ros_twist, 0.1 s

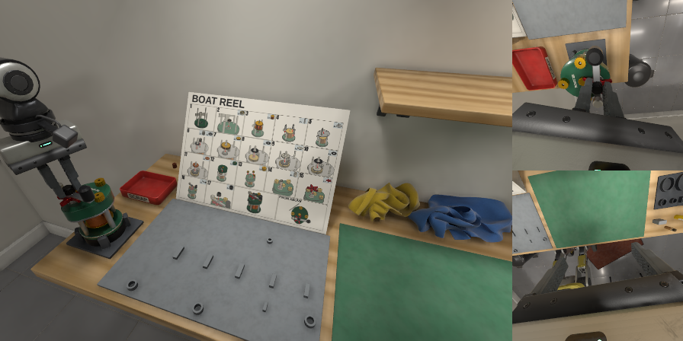R 370 -330 362, 0 0 -100, 0 -100 0, 110. L 413 470 165, 0 0 -100, -91 41 0, 19. Base. Head 13 36. Camera 126 20 481, 79 18 -58, 23 -97 0

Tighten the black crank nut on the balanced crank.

right_twist: {linear: {x: 0.000, y: 0.000, z: 0.000}, angular: {x: 0.00, y: 0.00, z: 0.00}}
right_gripper: {position: 0.110}
left_twist: {linear: {x: -0.005, y: 0.006, z: 0.000}, angular: {x: 0.00, y: -0.01, z: -0.84}}
left_gripper: {position: 0.000}
cmd_vel: {linear: {x: 0.000, y: 0.000}, angular: {z: 0.00}}
head: {pan: 0.00, tilt: 0.00}
